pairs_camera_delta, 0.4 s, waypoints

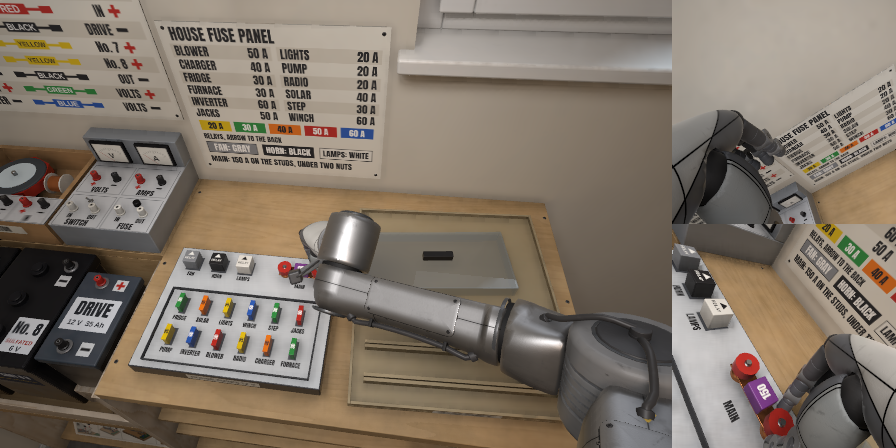R -35 89 782, 2 66 75, -41 -68 61, 11, tips 15 32 134, 16 70 136, 7 47 78, -11 44 69. L -244 -269 360, 3 65 76, -2 76 -65, 104, tips 9 10 133, 25 -112 135, 7 -113 135, -11 -113 131. Base. Camera 711, -3 -65 -76

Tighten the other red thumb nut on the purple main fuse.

R: position x=+0 y=+3 z=+1 rotation rx=+0.8 ry=+23.7 rz=+27.4 grip=-11 thumb thumb_x=+1 thumb_y=+15 thumb_z=-5 index index_x=+3 index_y=-20 index_z=-6 middle middle_x=+0 middle_y=+0 middle_z=-5 ring ring_x=+0 ring_y=+1 ring_z=-5 | L: position x=+0 y=+0 z=-1 | base forward=+0 left=+0 turn_left=+0.0
